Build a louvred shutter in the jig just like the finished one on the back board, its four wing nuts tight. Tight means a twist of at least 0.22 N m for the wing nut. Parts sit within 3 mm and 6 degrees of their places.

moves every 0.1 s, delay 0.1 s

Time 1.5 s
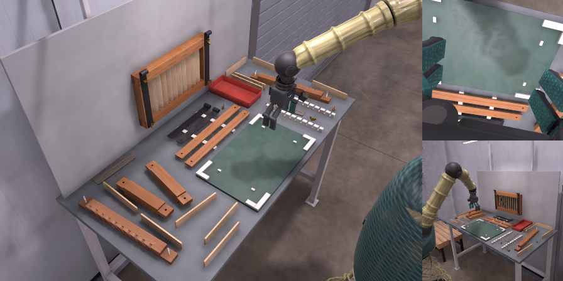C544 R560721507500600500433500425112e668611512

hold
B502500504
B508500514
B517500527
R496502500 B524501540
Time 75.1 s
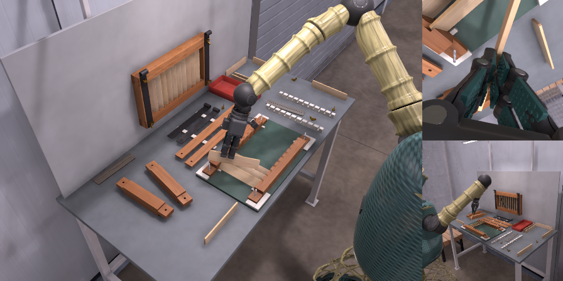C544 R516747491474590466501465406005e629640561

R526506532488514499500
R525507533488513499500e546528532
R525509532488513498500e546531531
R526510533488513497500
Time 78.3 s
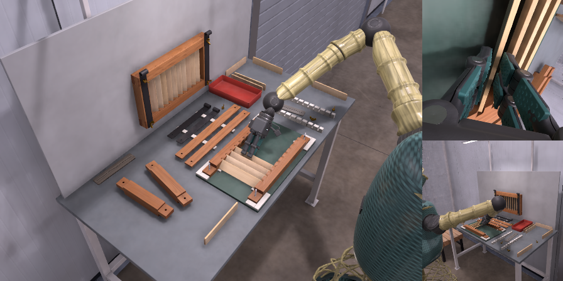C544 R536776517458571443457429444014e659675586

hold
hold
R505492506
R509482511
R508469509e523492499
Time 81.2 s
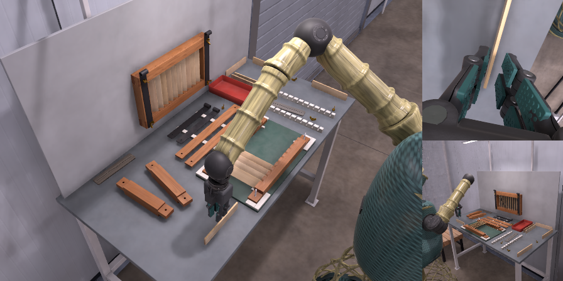C544 R503761430500600500579500439020e573639503

hold
hold
hold
R500511499
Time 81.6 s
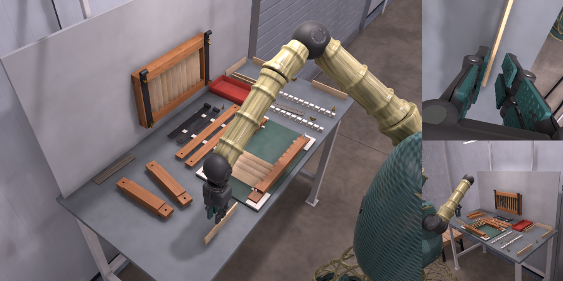C544 R503761429500600500580500440020e573640504

R500522499
R500528499
R500527499e489514496
R501524499e490513498
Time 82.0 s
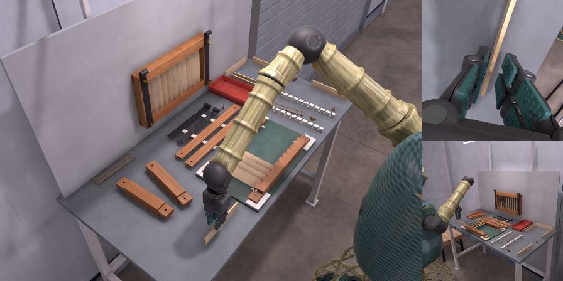C544 R503772429500600500580500440020e569645502

R500518500500500500500
R500510501
hold
hold
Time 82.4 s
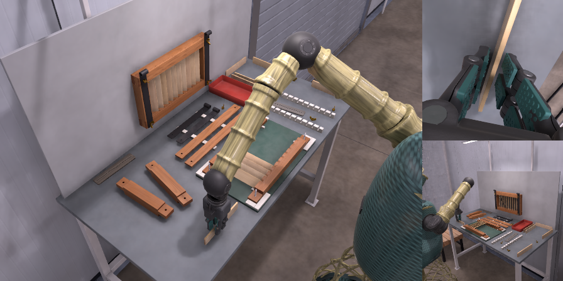C544 R503777429500600500580500440020e567647501

R501499499500500500480
hold
hold
hold
hold
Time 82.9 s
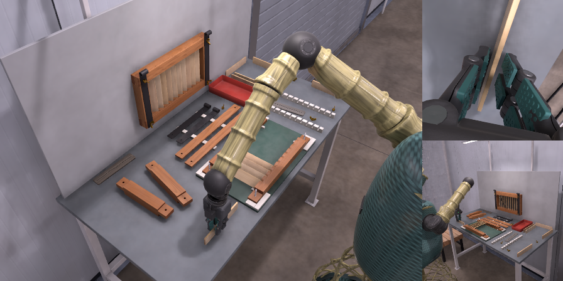C544 R503777429500600500580500440020e567647501

hold
hold
R500500500
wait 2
R500488500
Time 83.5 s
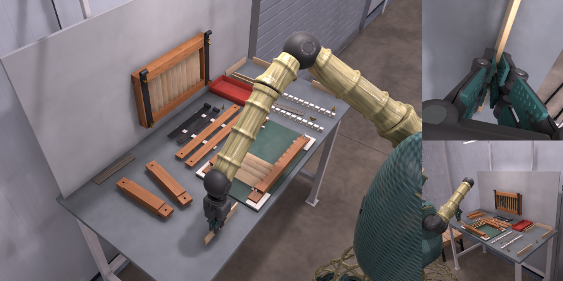C544 R503777429500600500580500440005e567647501

R500474500
R501462501e515483508
R502455504499502500500e519481512
R507457515497507502500e527478521
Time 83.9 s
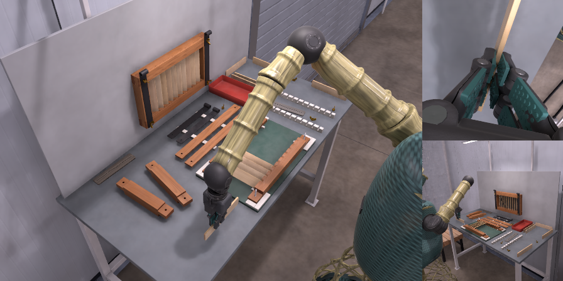C544 R503765429500600500580500440005e573640504

R512464527495511503500e534478531
R516476534494514503500e535483536
R516487537493516503500
R516492537492516503500
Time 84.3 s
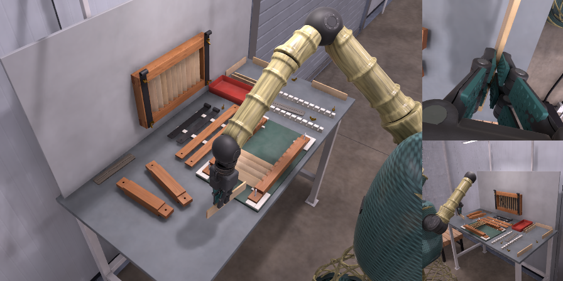C544 R508751442494600493568498426005e589631519

R517492537492516503500
R518491537492516502500e537495537
R517492537492516501500e537499537
R516495538492516501500e538502535
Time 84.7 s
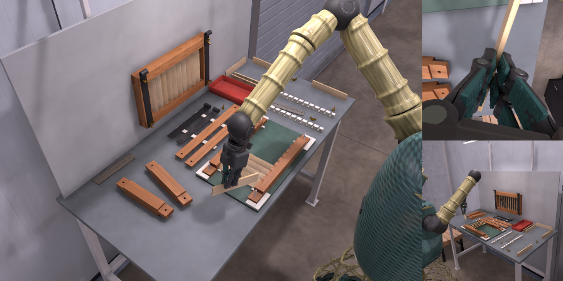C544 R516747458487598482547491412005e606629535

R516495538491515501500
R517496537491515501500
R517498537491515501500
R517500537490515500500
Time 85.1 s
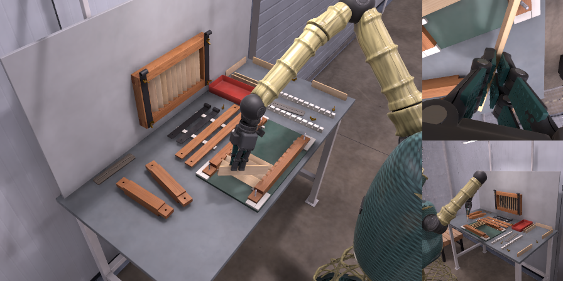C544 R523745475479594473526478406005e624631550

R517501537490515499500e541518535
R517503537490515499500
R516505538489515499500
R516506537489514499500
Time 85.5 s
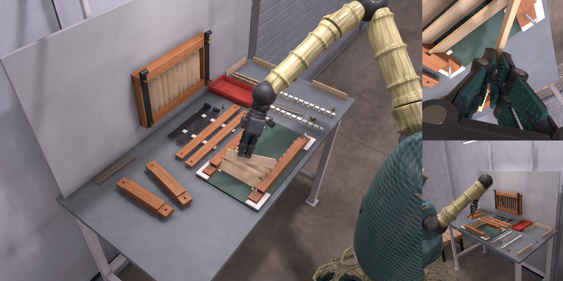C544 R530746492472589464503463407005e642640565

R517507537489513498500
R517509537489514498500e542533528
R517510537488514498500e543536526
R517510537488513497500e542536522
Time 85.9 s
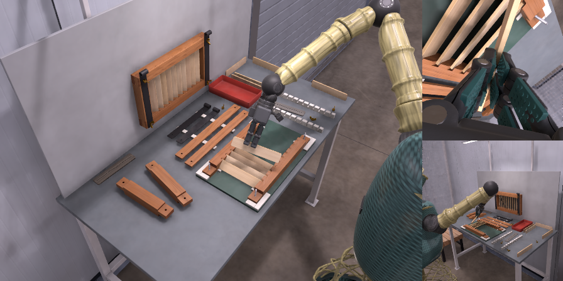C544 R538750509466582455483447417005e661654578

R517510537488513496500e541537519
R517511536487512496500e540536516
R516513536488511497500e537536513
R512520529490509497500e526532510
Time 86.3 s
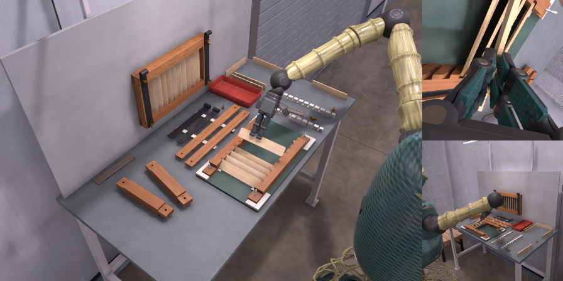C544 R545755526460574447465434434005e679671585

R507527518493507497500e511524507
R500526505496504498500
R495518495
R496509494
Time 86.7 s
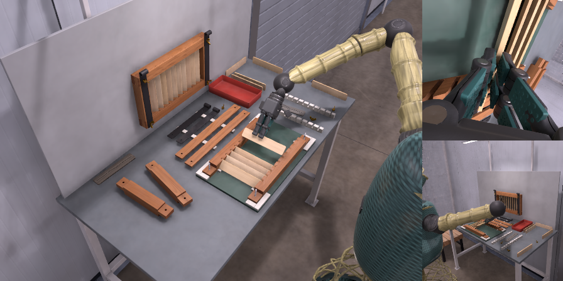C544 R547765532458570443457429444005e680678588

hold
hold
hold
R498503496499499500500
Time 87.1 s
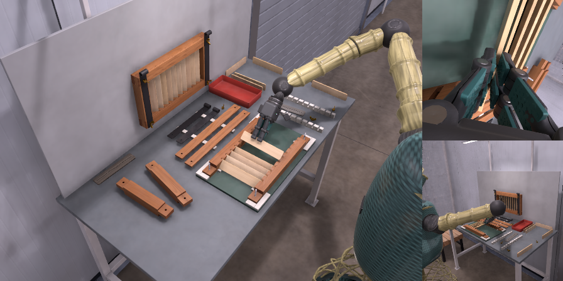C544 R547766531458571443457429444005e679678588

R496506494498497499500
R495508493
R494509493
R493510491
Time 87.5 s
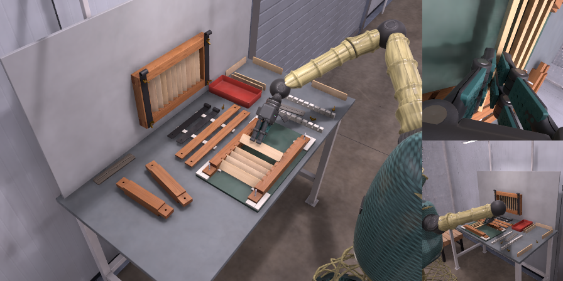C544 R545769529460570441458429444005e674679588

R493511490
R493511490
R494510491
R496506495
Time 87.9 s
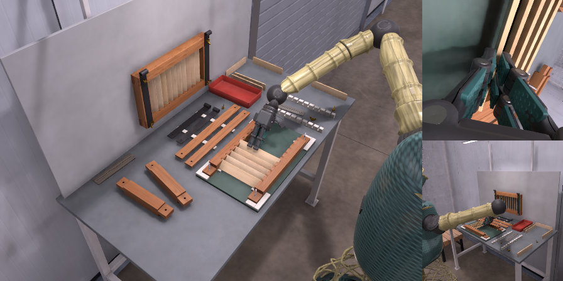C544 R542774525460570441458429444005e667679588

hold
hold
hold
R500500499500500500510
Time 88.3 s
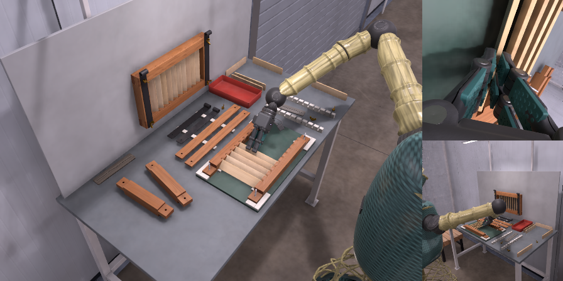C544 R541775524460570441458428444005e667679588

R500500499500500500508
hold
hold
hold
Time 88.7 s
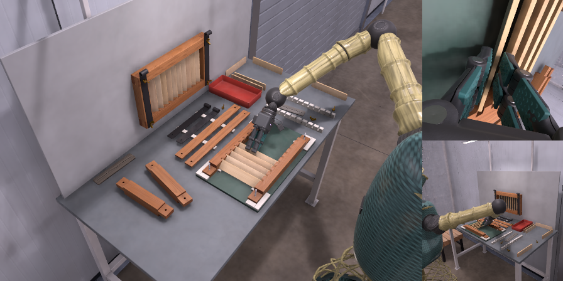C544 R541775524460570441458428444014e667679588

hold
R504493505
R507485510
R508475510
R505468507e519494498
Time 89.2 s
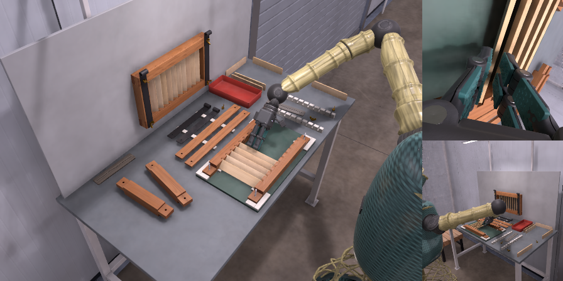C544 R544769527459570441458428444014e673678588

R502464503e516492497
R500465500e511489496
R500472499e507491497
R500481499
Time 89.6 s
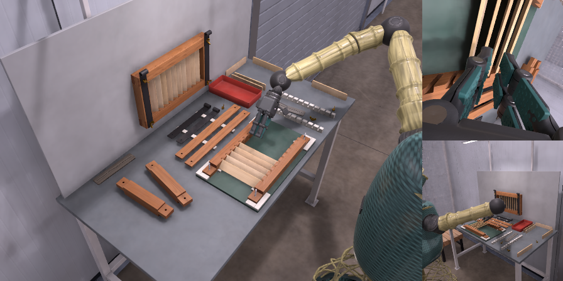C544 R544755528460570441458429444014e679674586

R499491499
R499497499
hold
hold
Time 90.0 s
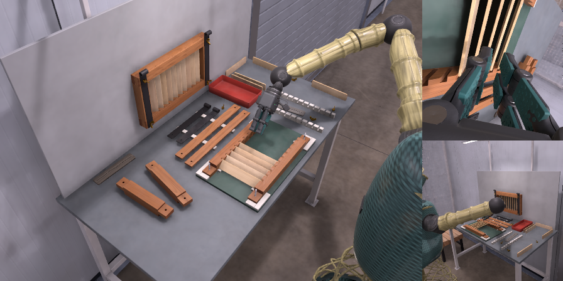C544 R544753528460570441458428444014e679673586

B501500499
R500500500 B508500492
B522500478
B536499463
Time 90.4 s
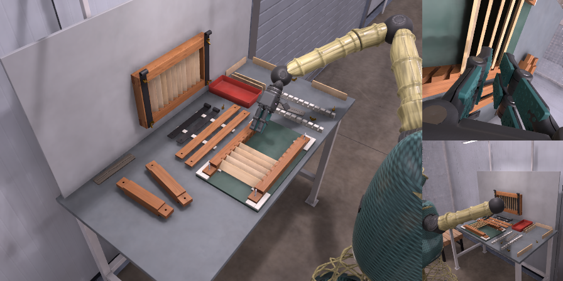C544 R544752533458570442457428445014e680673588

R499502502 B547498451
B554497446
B554497446
B551498450
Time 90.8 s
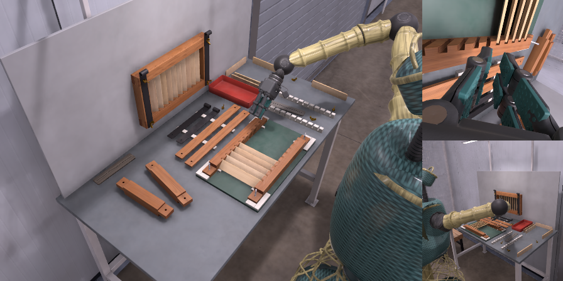C544 R547753562449570450448428453014e690673594

B543498460
B530499471
B514500487
R499498497
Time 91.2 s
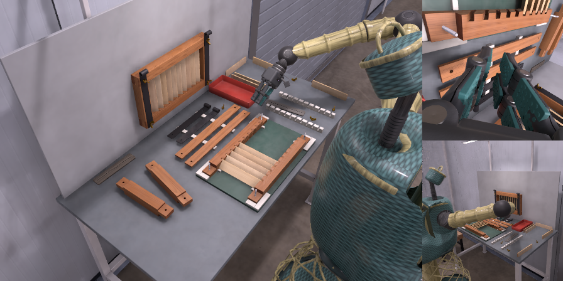C544 R550753579445570454444428458014e695673597

hold
hold
hold
hold
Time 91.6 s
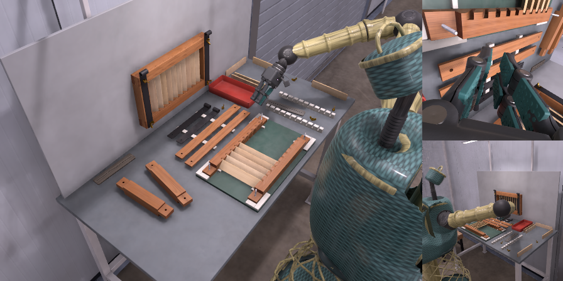C544 R549753579445570454444428458014e694673597

hold
hold
hold
hold
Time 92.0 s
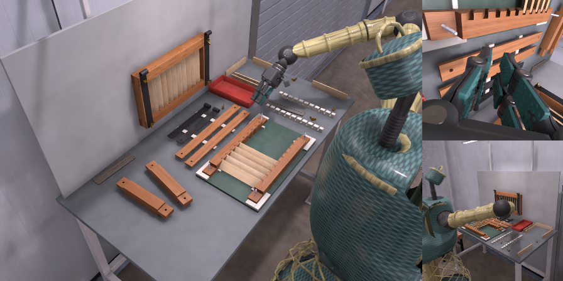C544 R549753578445570454444428458014e695673597

R498501511503499498497
R496502524506498495500
R493503536509497493500
R492505545511497491497
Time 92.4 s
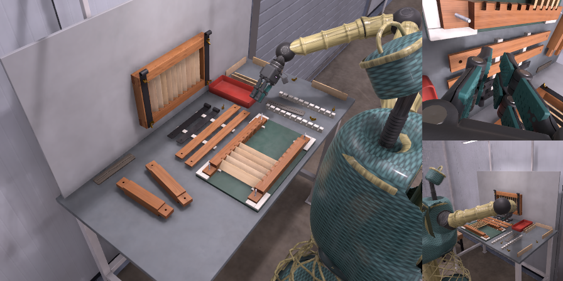C544 R547754588451576459442435451014e688668597

R492505549512497490500e464479501
R491505551512496489500
R491505552513496489500
R491505552513496489500
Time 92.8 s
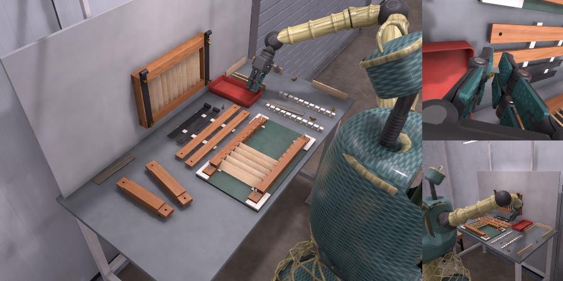C544 R544756611465589470437454437011e671660597

R492504552513496489500e457488499
R492504552512496489500
R492504553512495489500
R491505551512495488500
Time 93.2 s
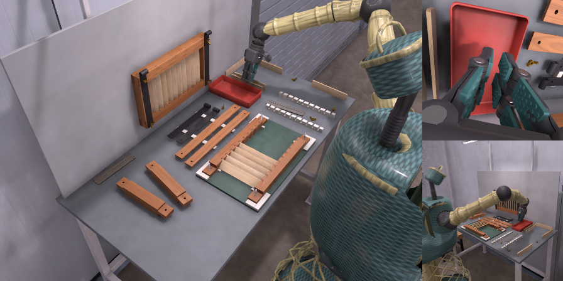C544 R540758634482597484436476427011e652656597

R492504548511496488500
R493504544510496490500e459506498
R495504535508497492500e469508499
R497504523506498495500
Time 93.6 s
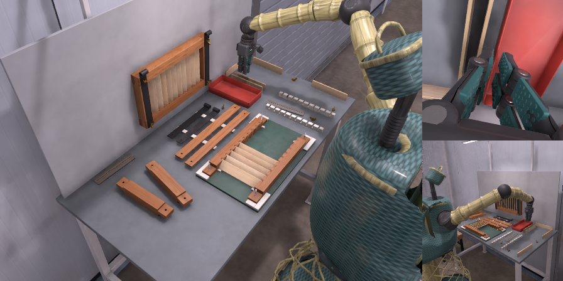C544 R537760654498600496439496421011e634659596

R498502511
R499500502502499499500
hold
hold
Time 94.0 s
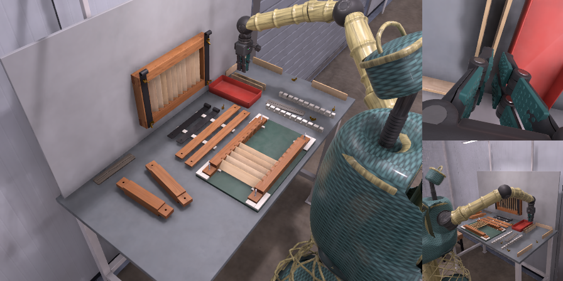C544 R537761656500600500440500420011e631659596

R500510500
R500521500501501500500
R499528500
R499528499
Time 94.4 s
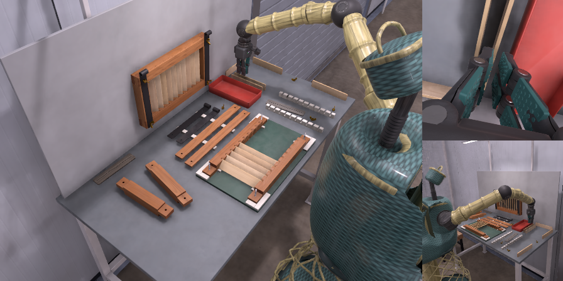C544 R536769657500600500439500420011e629662597

R500523499
R501518499
R500509500e500507503
hold
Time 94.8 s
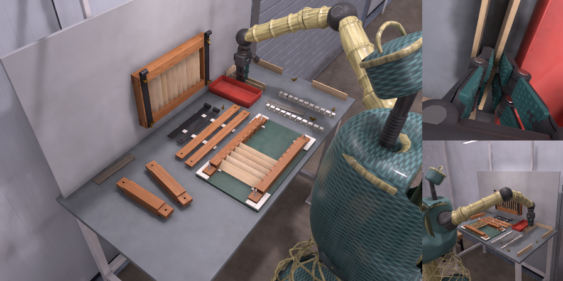C544 R536777657500600500439500421011e628666598

hold
R500499499500500500489
hold
R500500499
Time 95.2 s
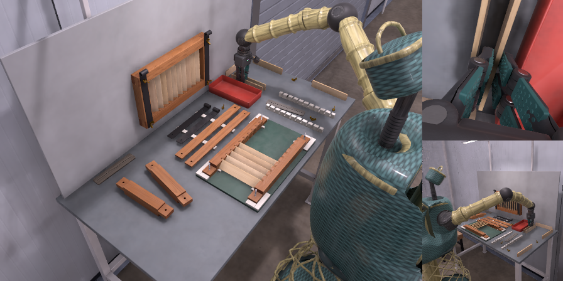C544 R536777657500600500439500421006e628666598

hold
hold
hold
R500488499
R500476499
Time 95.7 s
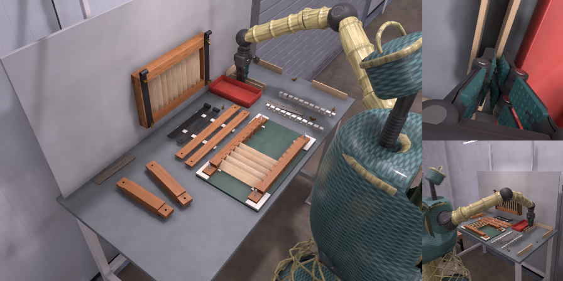C544 R536775657500600500439500421005e628665598

R500463498
R500456495499500500500e511482494
R502459482497500502500e519481495
R504469467495500503500e526481495
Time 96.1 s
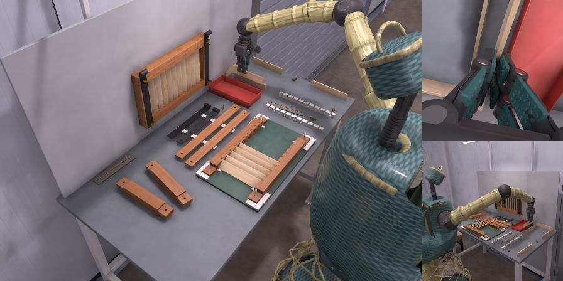C544 R537758653498600499439498421005e634656595

R505484456493500505500
R506495450492500506500
R507501448491500506500
R507501448491499506500
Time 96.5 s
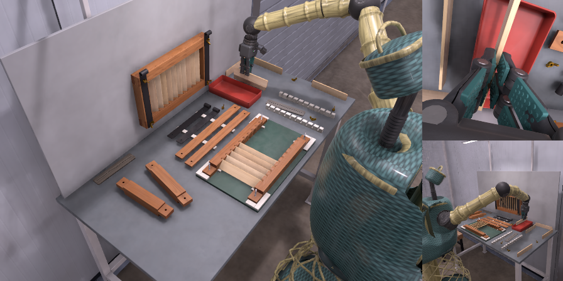C544 R540754632490599489440485422005e648651594

R506501447491499506500e532504502
R506501447491500506500
R507501448491500506500
R507501447491500506500
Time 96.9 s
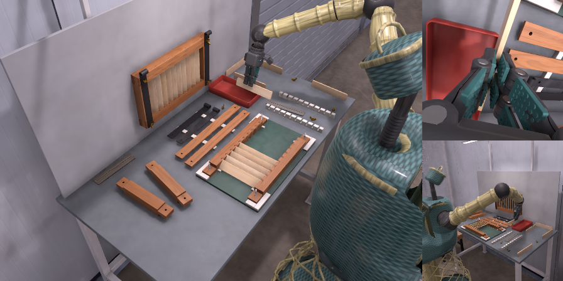C544 R543755610482596477442470424005e661652594

R507501448491500506500e527510503
R507502448491499507500
R507502448491499507500
R507501447491500506500
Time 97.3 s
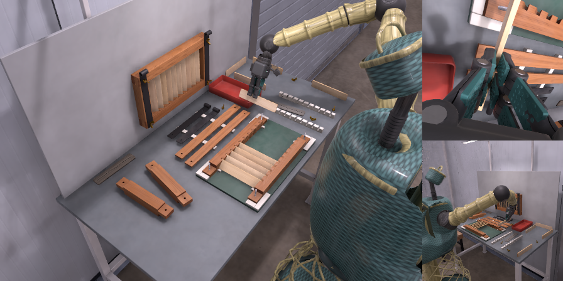C544 R547755587473590465446456428005e672655595

R506501447491500506500
R506501447491500506500e520516504
R507501448491500506500
R508501448491499507500
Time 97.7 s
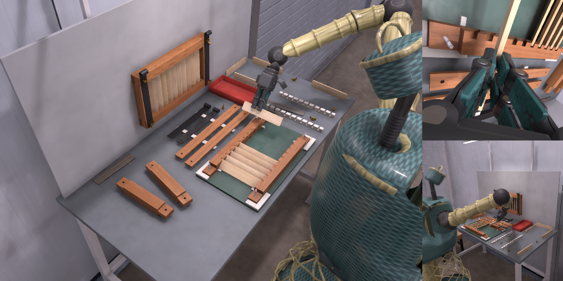C544 R550756564465582455450443435005e680660596

R507501448491499507500
R506504449492500506500
R504514459493500505500
R502523470495500503500e495519509
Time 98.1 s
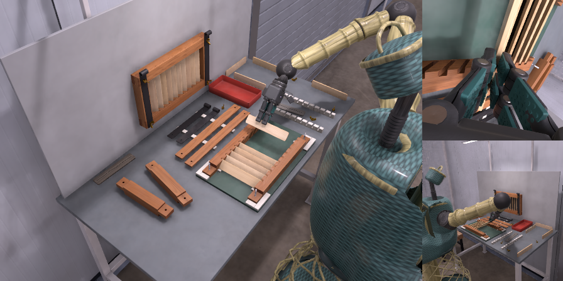C544 R553759543459573446456432441005e683665597

R498523482497500502500e489514508
R495518489e486507506
R496510493
hold
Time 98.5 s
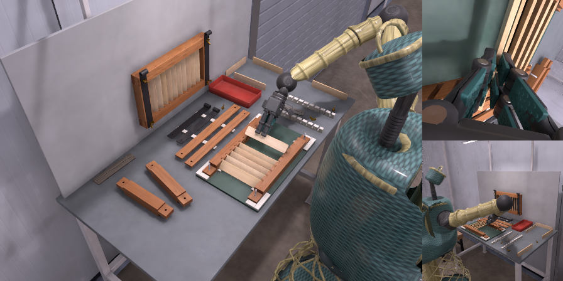C544 R551766537457571444457430443005e678669600

hold
hold
R498503497
R496507494
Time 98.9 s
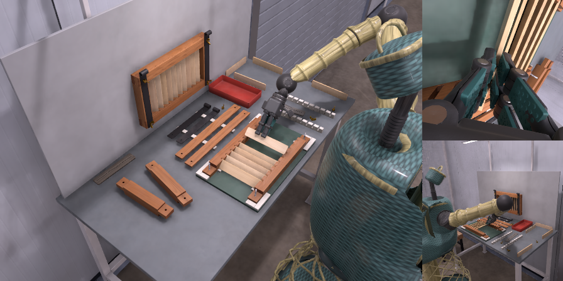C544 R551767537457571444457430443005e677669600

R494508492
R494509492
R494511491
R493511490
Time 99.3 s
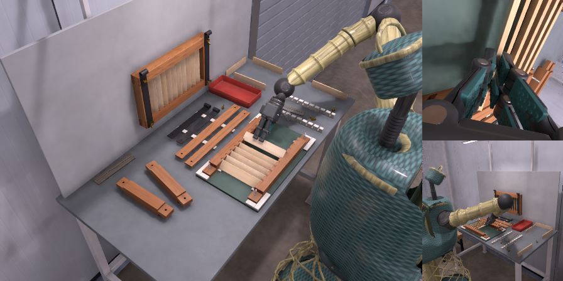C544 R549771533457571444457430443005e670668601

R492511490
R493511491
R496507495
hold
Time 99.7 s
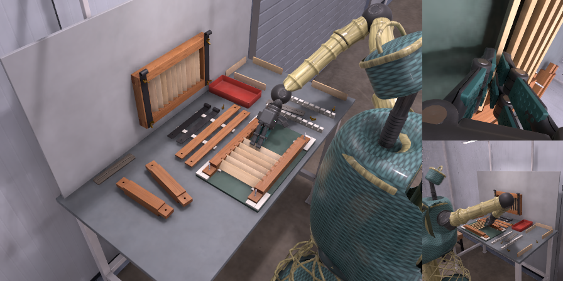C544 R546776530457571444457429443005e663669602

R500500500500500500500
hold
R500500500500500500510
R500500499500500500508
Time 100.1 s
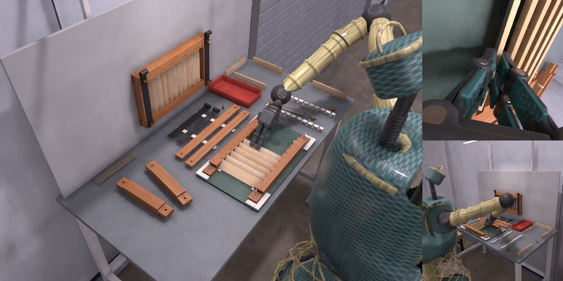C544 R546776530457571444457429443012e663669602

hold
hold
hold
hold
R505492506
